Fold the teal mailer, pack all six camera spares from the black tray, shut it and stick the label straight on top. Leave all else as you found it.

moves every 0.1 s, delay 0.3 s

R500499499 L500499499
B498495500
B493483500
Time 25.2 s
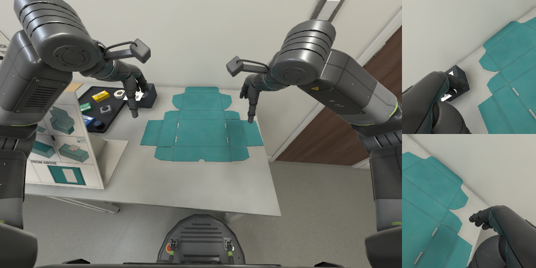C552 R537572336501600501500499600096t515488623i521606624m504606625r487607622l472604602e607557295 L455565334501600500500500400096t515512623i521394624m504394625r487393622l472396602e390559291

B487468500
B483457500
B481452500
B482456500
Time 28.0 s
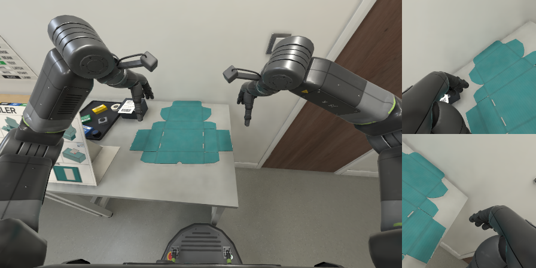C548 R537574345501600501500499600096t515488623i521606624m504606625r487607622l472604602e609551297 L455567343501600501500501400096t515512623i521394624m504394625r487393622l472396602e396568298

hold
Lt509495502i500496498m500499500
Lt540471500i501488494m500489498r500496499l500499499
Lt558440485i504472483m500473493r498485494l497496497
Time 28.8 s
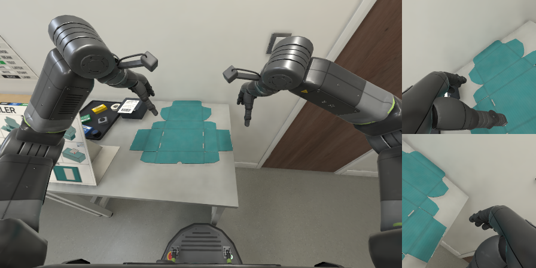C548 R537574345501600501500499600096t515488623i521606624m504606625r487607622l472604602e609551297 L455567343501600501500501400081t567471618i523377615m504374621r486383618l471395602e396568298

Lt489493497i501500500m501499499l498498496
Lt494504507i502504504m501534517r500514509l499501501
Lt490511514i503515513m501589509r503561516l504533519
Lt484517516i502524516m501602464r506595485l513573508
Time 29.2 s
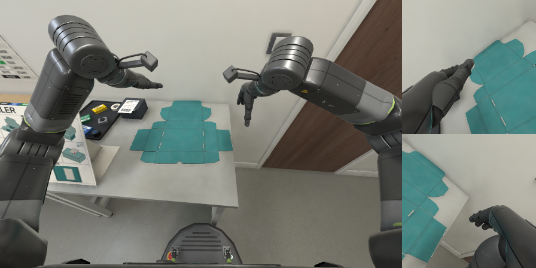C548 R537574345501600501500499600096t515488623i521606624m504606625r487607622l472604602e609551297 L455567343501600501500501400029t562400576i526360601m504351606r483362604l461377585e396568298

Lt480518513i501517511m501567440r506579445l516580472
Lt483511504i500512506l510549453
Lt492505500i500507503m500501482r501506471l505512464
Lt497503500i500506502m500500495r501500493l503499485
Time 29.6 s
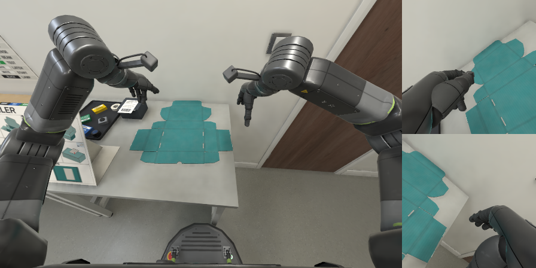C548 R537574345501600501500499600096t515488623i521606624m504606625r487607622l472604602e609551297 L455567343501600500500500400000t546413592i529380617m505454597r488446607l472434602e396568298

Lr500499495
Rm500497500 Lt499502501
Ri498500500m500480498r500487501l500497502
Ri496500500m500453483r500460494l502476507
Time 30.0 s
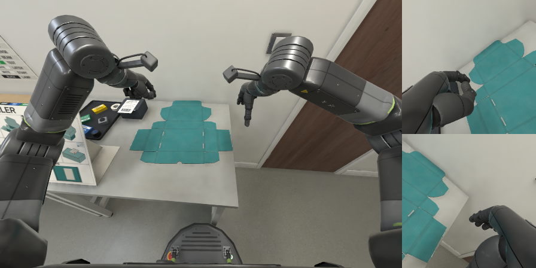C548 R537574345501600501500499600096t515488623i521606624m504606625r487607622l472604602e609551297 L455567343501600501500501400000t534421594i529390621m506460565r490463562l478463556e396568298

Ri495500500m502445459r502439468l506444494
Rm503462455r503450451l507440465
Ri498500500m502486468r502476457l504463454
Rr501495479l501492468
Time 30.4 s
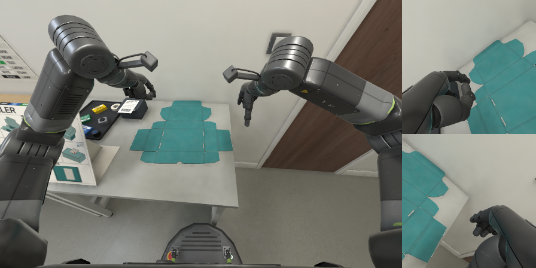C548 R537574345501600501500499600079t515488623i517606624m504558607r487563613l474575609e609551297 L455567343501600501500501400000t533422595i529390621m506460564r490462559l478463555e396568298

Rl500501486
Rr500501495l501501494
B494500500
Rr500500498 B481500500
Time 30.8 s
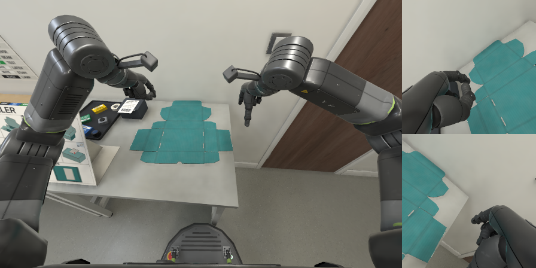C548 R537574345501600501500499600072t515488623i515605624m506544575r490539571l478539563e609551297 L455567343501600501500501400000t533422595i529390621m506460564r490462559l478463555e396568298

Rr500500499 L500498496500500500500 B465500500
B453500500
B446500500
B447500500
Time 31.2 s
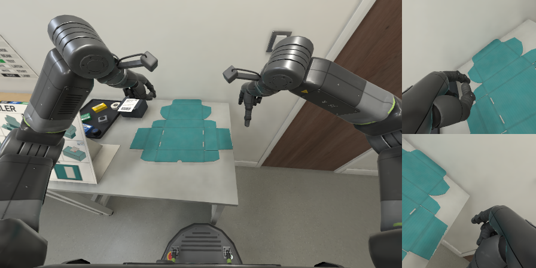C549 R537575343501600500500500600072t515488623i515606624m506544575r490540567l479539559e609551296 L455567342501600500500500400000t533422595i529390621m506460564r490462559l478463555e396568297

B454500499
B466500499
B483500500
hold
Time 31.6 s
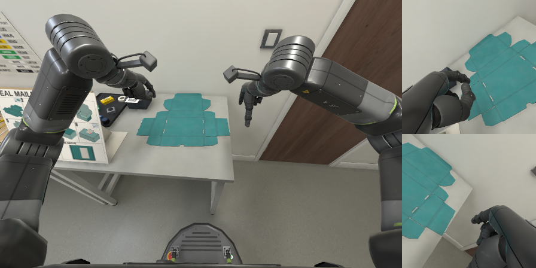C548 R537573345501600501500499600072t515488623i515606624m506544575r490540567l479539559e609551301 L455566343501600501500501400000t533422595i529390621m506460564r490462559l478463555e396568302

hold
hold
hold
hold
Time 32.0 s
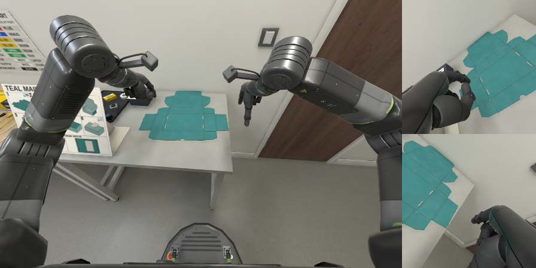C548 R537574345501600501500499600072t515488623i515606624m506544575r490540567l479539559e609552298 L455567344501600500500500400000t533422595i529390621m506460564r490462559l478463555e397568299

hold
hold
hold
hold
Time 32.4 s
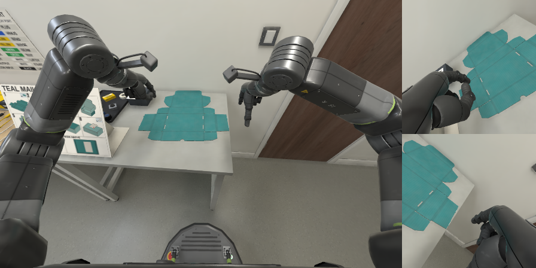C548 R537574344501600501500499600072t515488623i515606624m506544575r490540567l479539559e609551297 L455566343501600500500500400000t533422595i529390621m506460564r490462559l478463555e396568298

hold
hold
hold
R498500498499500502500
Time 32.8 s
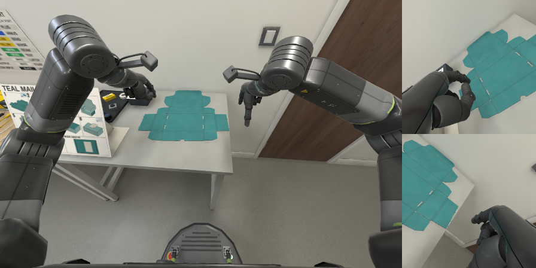C548 R537574345501600501500499600072t515488623i515606624m506544575r490540567l479539559e609551297 L455567343501600500500500400000t533422595i529390621m506460564r490462559l478463555e396568297

R495502496497500504500
R492504494496500507500
R489505492494500510500e503503497
R486506490492500513500e505503496
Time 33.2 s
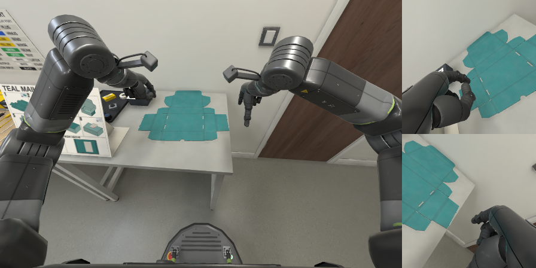C548 R536575344499600499500501600072t515488623i515606624m506544575r490540567l479539559e609552297 L455567343501600500500500400000t533422595i529390621m506460564r490462559l478463555e396568298

R483506488490501516500e505505496
R480506485488501518500e505508496
R478502483486502521500e505508495
R476499481484504524500e506509493
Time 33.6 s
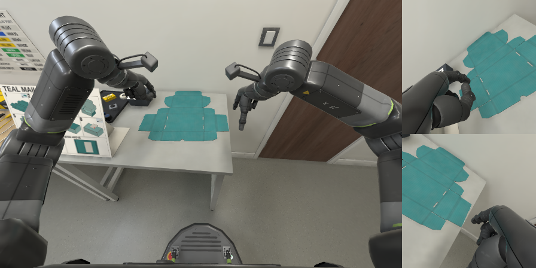C548 R531577341485598490499510600072t515488623i515606624m506544575r490540567l479539559e610553296 L455567343501600500500500400000t533422595i529390621m506460564r490462559l478463555e396568298

R475496480481505526500e507511493
R475490479479506528500e507511492
R475486480476508530500e508512491
R477477482473510532500e508511490
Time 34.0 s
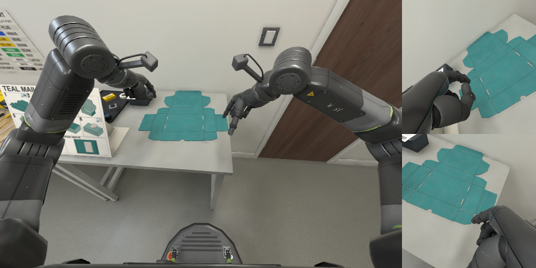C548 R520577333453583470497532595072t515488623i515606624m506544575r490540567l479539559e612558294 L455567343501600500500500400000t533422595i529390621m506460564r490462559l478463555e396568298

R479471485469512534500e508512490
R483464490467513535500e509513489
R488458496464514536500e508512488
R495455504461514536500e508512488
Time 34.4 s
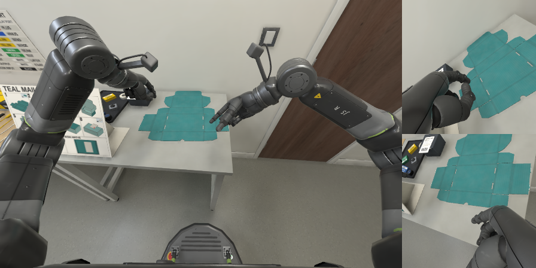C548 R509567325421541455488561578072t515488623i515606624m506544575r490540567l479539559e615562290 L455567343501600500500500400000t533422595i529390621m506460564r490462559l478463555e396568298

R502454512459514536500e507512488
R509454520457514536500e506513489
R516456527456514536500e505513490
R522462534456513535500e504513491
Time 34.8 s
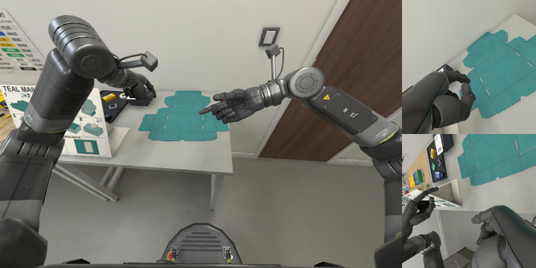C548 R506548327408477468464583544072t515488623i515606624m506544575r490540567l479539559e618566286 L455567343501600500500500400000t533422595i529390621m506460564r490462559l478463555e396568298

R529470541455513535500e503513491
R535479547454512535500e503512491
R540492550452512534500e502513491
R544504552452512534500e502513491
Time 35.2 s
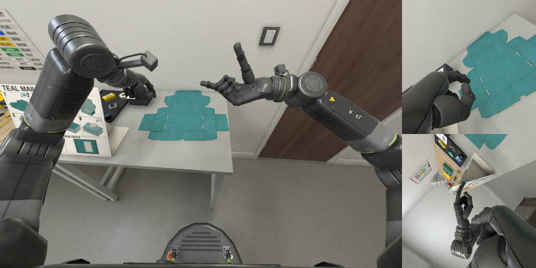C548 R513532340425434507434575508072t515488623i515606624m506544575r490540567l479539559e620569283 L455567343501600500500500400000t533422595i529390621m506460564r490462559l478463555e396568298

R547515553452513533500
R549526553454513531500
R550534551457514530500
R550541549460514528500
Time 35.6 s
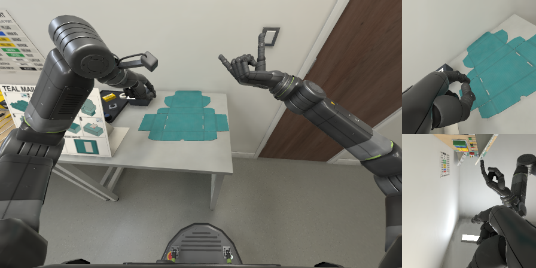C548 R531530363464432564407534484072t515488623i515606624m506544575r490540567l479539559e621574280 L455567343501600500500500400000t533422595i529390621m506460564r490462559l478463555e396568298

R549548545462514525500e495512500
R545551538464513522500
R541557531463512522500e493513502
R537560524464511522500e492514502
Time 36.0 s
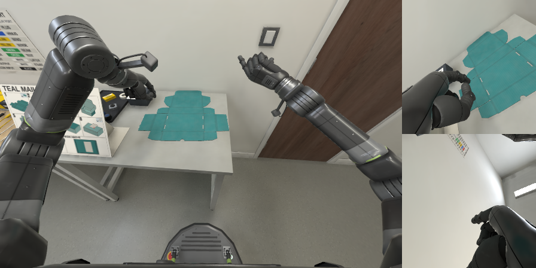C548 R555549387502479598401484499072t515488623i515606624m506544575r490540567l479539559e620579278 L455567343501600500500500400000t533422595i529390621m506460564r490462559l478463555e396568298

R527556514468507520500e492513502
R520555507469505519500e492512502
R514551501471503519500e493511502
R508548496472501519500e493510502
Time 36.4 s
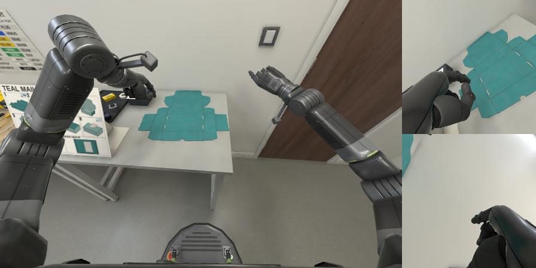C548 R570575397514531594411462526072t515488623i515606624m506544575r490540567l479539559e618583278 L455567343501600500500500400000t533422595i529390621m506460564r490462559l478463555e396568298

R504541493475500519500e494508501
R500535490478499518500e494508501
R498530489480498517500
R496525488482497516500
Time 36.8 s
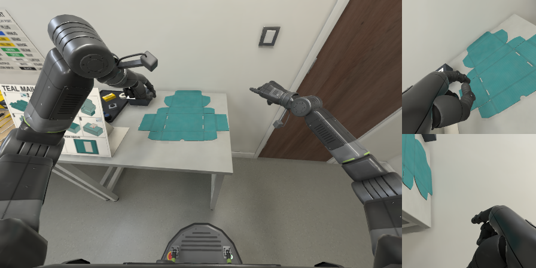C548 R573596396503566575423454544072t515488623i515606624m506544575r490540567l479539559e615587278 L455567343501600500500500400000t533422595i529390621m506460564r490462559l478463555e396568298

R495520488484497515500
R494515488487497514500
R495511489489497513500
R495509490491497511500
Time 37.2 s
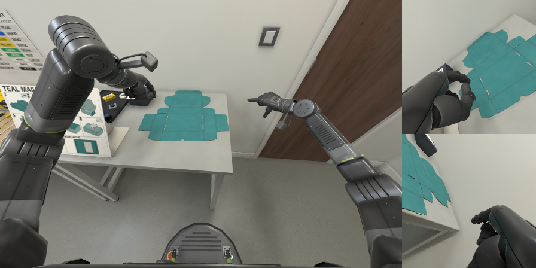C548 R571607391486581557431450553072t515488623i515606624m506544575r490540567l479539559e614589279 L455567343501600500500500400000t533422595i529390621m506460564r490462559l478463555e396568298

R495506491493497509500
R496503493494498507500
R497501495496498506500
R498500496497499504500
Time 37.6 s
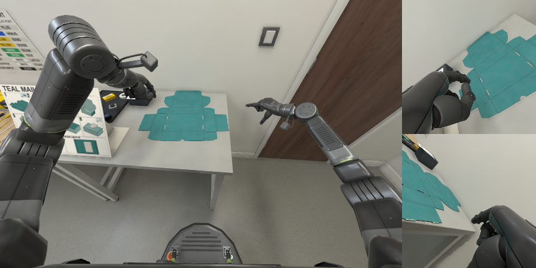C548 R569613386468584543438447558072t515488623i515606624m506544575r490540567l479539559e612592278 L455567343501600500500500400000t533422595i529390621m506460564r490462559l478463555e396568298

hold
hold
hold
hold
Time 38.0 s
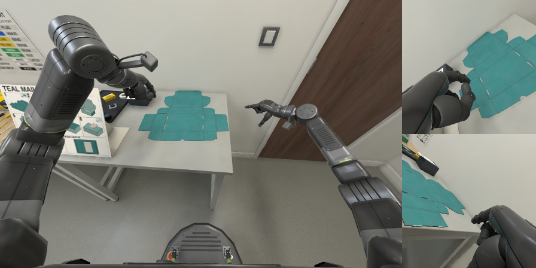C548 R568613384463584539440446559072t515488623i515606624m506544575r490540567l479539559e611593278 L455567343501600500500500400000t533422595i529390621m506460564r490462559l478463555e396568298

hold
R499498499
hold
R499498498
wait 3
L504507506500502500500e498499499
L508516514500504500500e496498498
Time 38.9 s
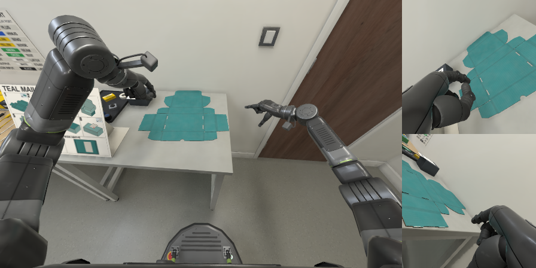C548 R567613384463584539440446559072t515488623i515606624m506544575r490540567l479539559e612593278 L455567343501600500500500400000t533422595i529390621m506460564r490462559l478463555e396568298

Re502497501 L511523520499506500500e495496497
L512524521499507500500e499498499
L514526522500507500500e504505502
L515529524500507500500
L515530525499507500500
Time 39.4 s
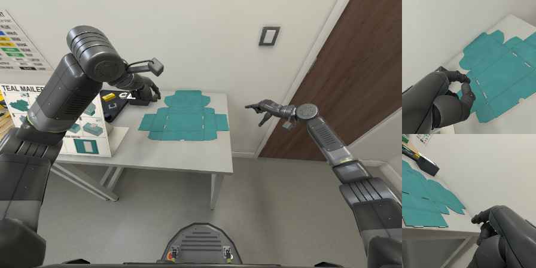C548 R567613384463584539440446559072t515488623i515606624m506544575r490540567l479539559e612592278 L458573349500600499494499400000t533422595i529390621m506460564r490462559l478463555e395567297

R500497500 L515530525499508500500
L515532524500508500500
L514532524500507500500e517518504
L514531523500507499500
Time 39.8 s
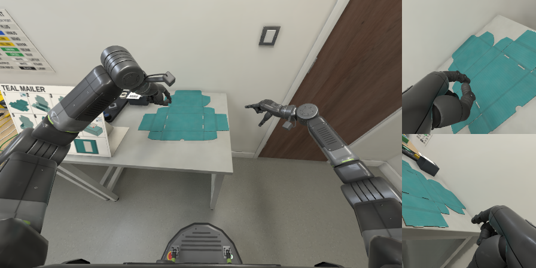C548 R567613384463584539440446560072t515488623i515606624m506544575r490540567l479539559e612592278 L463583357500600498486498401000t533422595i529390621m506460564r490462559l478463555e398570298

L514531523500506499500
L513530521500506500500
L512529520500505500500
L510526517500505500500
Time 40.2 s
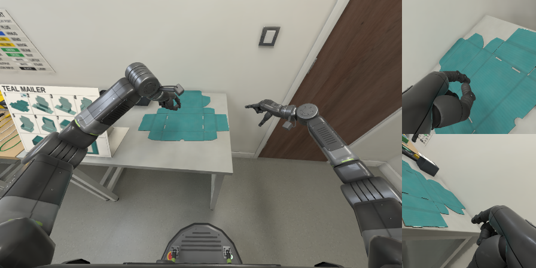C548 R568613384463584539440446559072t515488623i515606624m506544575r490540567l479539559e612592278 L469598368499600496474496403000t533422595i529390621m506460564r490462559l478463555e406578301

L508525514
L506522510501502500500
L505521508501502500500
L503518506
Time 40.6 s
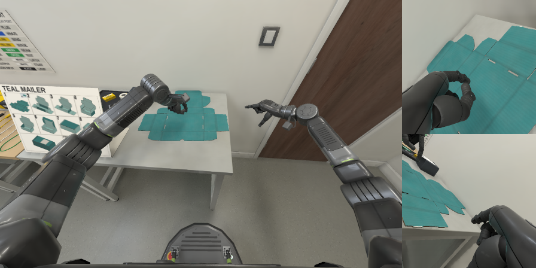C548 R568613384463584539440446559072t515488623i515606624m506544575r490540567l479539559e612592278 L474608375499600495468495405000t533422595i529390621m506460564r490462559l478463555e411580302

L502517504
L501516503
L501516503
L501514503
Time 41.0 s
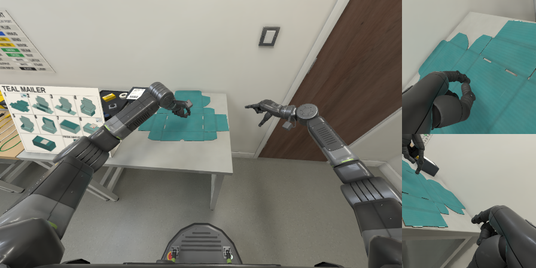C548 R568613384463584539440446559072t515488623i515606624m506544575r490540567l479539559e612592278 L476618380498600495466495406000t533422595i529390621m506460564r490462559l478463555e415584303

L501512502
L500509501
L499507500
L499503499
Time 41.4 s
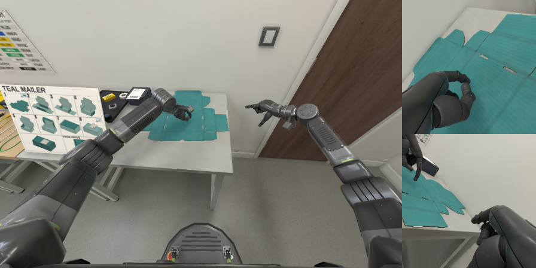C548 R568613384463584539440446559072t515488623i515606624m506544575r490540567l479539559e612592278 L477624381499600496466495406000t533422595i529390621m506460564r490462559l478463555e417586302

hold
hold
hold
hold
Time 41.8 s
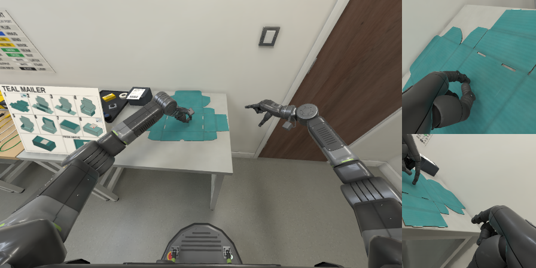C548 R568613384463584539440446559072t515488623i515606624m506544575r490540567l479539559e612592278 L477627381498600496466495406000t533422595i529390621m506460564r490462559l478463555e417587302

hold
L498498499
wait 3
L500500499
L500502499
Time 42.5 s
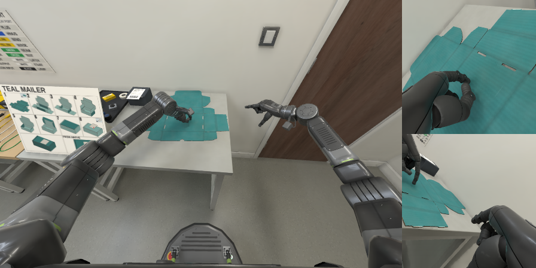C548 R568613384463584539440446559072t515488623i515606624m506544575r490540567l479539559e612592278 L477627381499600496466495406000t533422595i529390621m506460564r490462559l478463555e417587302

L500504499
L499504500
L499503500
L499502500
L500501499
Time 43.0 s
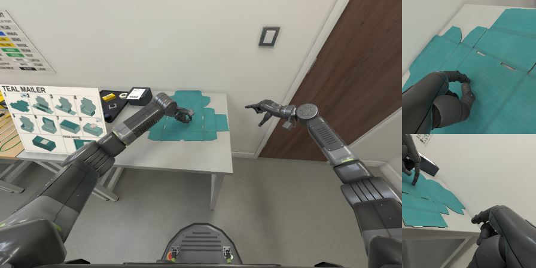C548 R568613384463584539440446559072t515488623i515606624m506544575r490540567l479539559e612592278 L477628382499600496466495406000t533422595i529390621m506460564r490462559l478463555e417588302

hold
R499499499
hold
L499500499
L499501499
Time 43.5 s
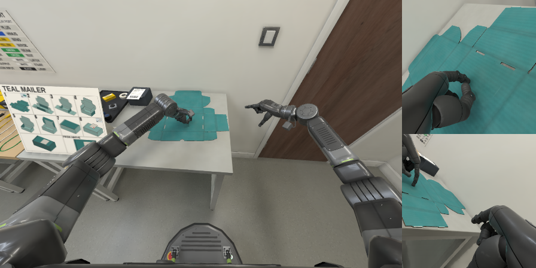C548 R568613384463584539440446559072t515488623i515606624m506544575r490540567l479539559e612592278 L477629382499600496466496406000t533422595i529390621m506460564r490462559l478463555e418588302

hold
L500502497
L503502493
L506502488499500500500i500500501
L509501485i501501501
L510501482i501503502
L511500481e498502498
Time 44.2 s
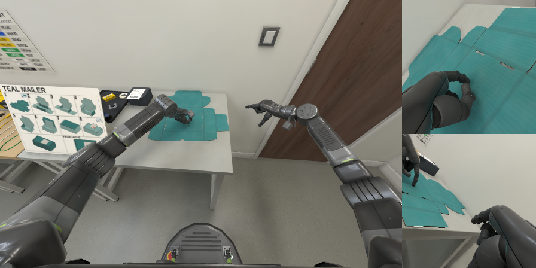C548 R568613384463584539440446559072t515488623i515606624m506544575r490540567l479539559e612592278 L478629381499600497466496406000t533422595i528388620m506460564r490462559l478463555e417589301

L512501479i501505502e498502498
L513501478
L514501477
L514501476i501504501
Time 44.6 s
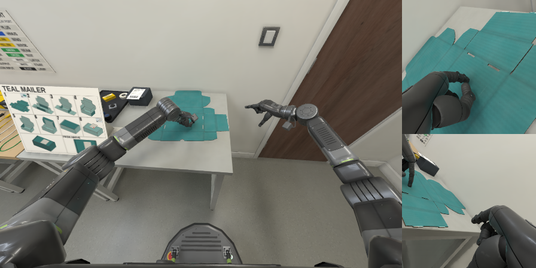C548 R568613384463584539440446559072t515488623i515606624m506544575r490540567l479539559e612592278 L482629374499600497466497406000t533422595i528387621m506460564r490462559l478463555e416590300

L515501476
L515502475i502504501
L516502474
L516502473i501504501
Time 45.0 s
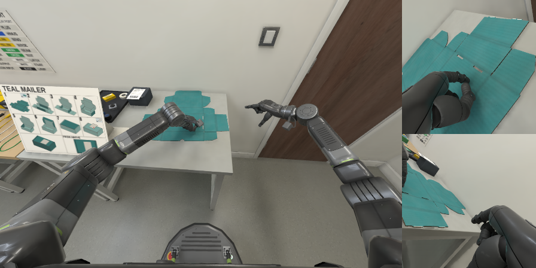C548 R568613384463584539440446559072t515488623i515606624m506544575r490540567l479539559e612592278 L487629367499600497466497406000t533422595i528388621m506460564r490462559l478463555e416592299

L516501474i501505502
L515501475i501505502
L515502475
L514502475i500506502
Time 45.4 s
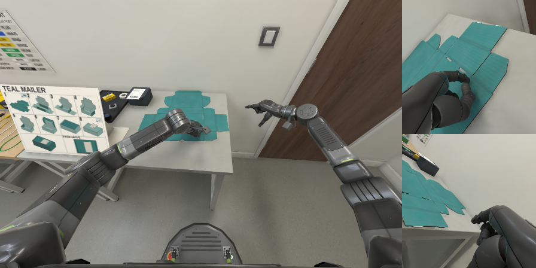C548 R568613384463584539440446559072t515488623i515606624m506544575r490540567l479539559e612592278 L494629357499600497466497406000t533422595i529389621m506460564r490462559l478463555e418595297

L513501476
L512501478
L512501479e507502502
L511501481
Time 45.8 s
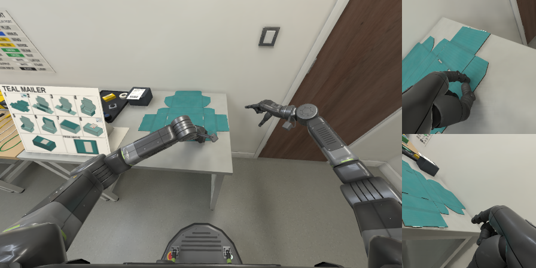C548 R568613384463584539440446559072t515488623i515606624m506544575r490540567l479539559e612592278 L500629348500600497466497406000t533422595i529389621m506460564r490462559l478463555e420598297

L510502482
L509502483
L507502485
L506502488
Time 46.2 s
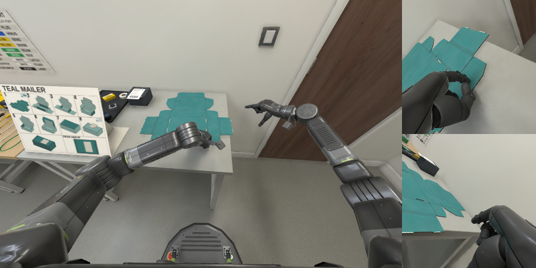C548 R567613384463584539440446559072t515488623i515606624m506544575r490540567l479539559e612592278 L504629341500600497466497406000t533422595i529391621m506460564r490462559l478463555e422599297

L504502491
hold
hold
hold
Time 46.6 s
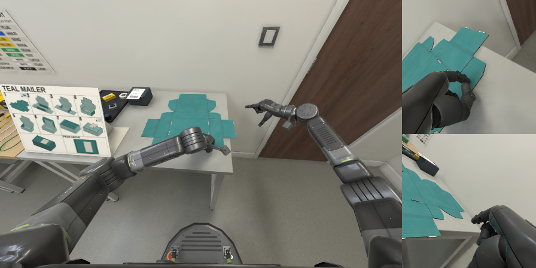C548 R567613384463584539440446559072t515488623i515606624m506544575r490540567l479539559e612592278 L507629337500600497466497406000t533422595i529390621m506460564r490462559l478463555e424600297

L499496499
L498490501
L496486504i500504501
L493486507i500498499
L490491512501500500500i500496499
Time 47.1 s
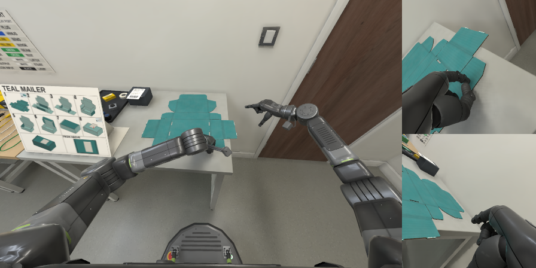C548 R567613384463584539440446559072t515488623i515606624m506544575r490540567l479539559e612592278 L508629336499600496466497406000t533422595i529391622m506460564r490462559l478463555e424600297

L487496517503500499500
L482500523506500498500
L477501529509500497500
L474502534511500496500
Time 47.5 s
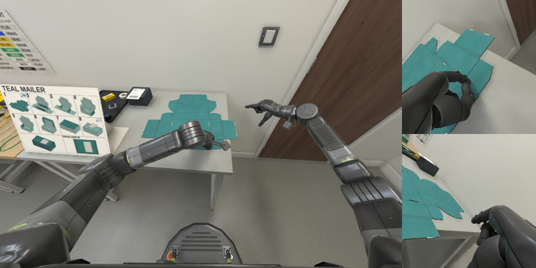C548 R567613384463584539440446559072t515488623i515606624m506544575r490540567l479539559e612592278 L505624339499600496466496406000t533422595i529392622m506460564r490462559l478463555e423598298

L473502536511500495500
L474503534511500495500e478498490
L476504531510500496500
L481505525508500497500
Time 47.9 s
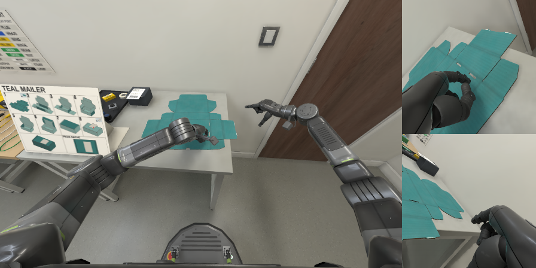C548 R567613384463584539440446559072t515488623i515606624m506544575r490540567l479539559e612592278 L496625353503600508466509406000t533422595i529391622m506460564r490462559l478463555e414597294

L486505519505500498500
L491506512
L493508508
L495510505
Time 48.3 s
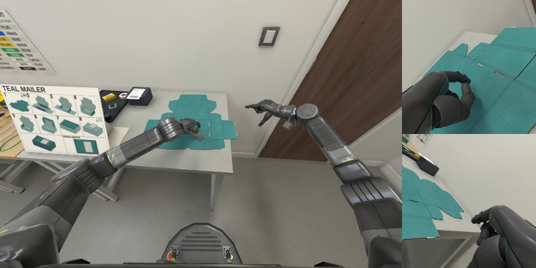C548 R568613384463584539440446559072t515488623i515606624m506544575r490540567l479539559e612592278 L488627365508598520466521408000t533422595i529391622m506460564r490462559l478463555e409597292

L496511504
L497510503
L498507502
L498504500
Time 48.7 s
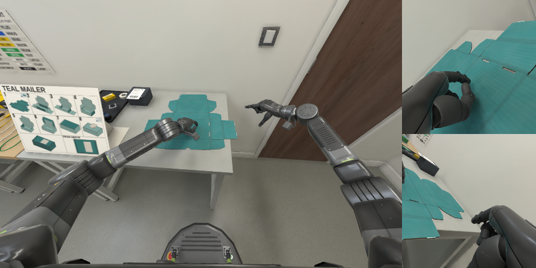C548 R568613384463584539440446559072t515488623i515606624m506544575r490540567l479539559e612592278 L486631368508597521467522408000t533422595i529391622m506460564r490462559l478463555e409598291

Li499500500
L499501499
hold
Li499501500
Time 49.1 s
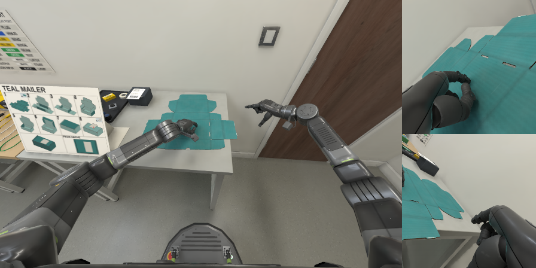C548 R568613384463584539440446559072t515488623i515606624m506544575r490540567l479539559e612592278 L485633369508597521466523409000t533422595i529390621m506460564r490462559l478463555e409598291

L500501498
L502501495
L504500491
L506500488i500502501
L508500486500500500500
